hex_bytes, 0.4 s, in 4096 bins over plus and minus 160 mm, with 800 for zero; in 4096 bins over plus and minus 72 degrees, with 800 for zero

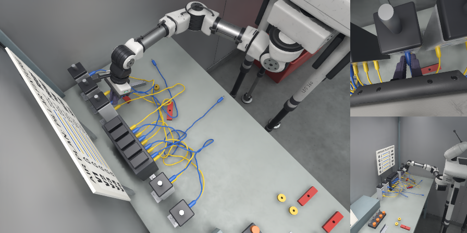R -283 841 432, -37 88 -29, -61 0 79, 13. Base. Camera 1846, -3 92 39, 100 3 0

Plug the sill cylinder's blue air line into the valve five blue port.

7F88017AC800800800C26800800800
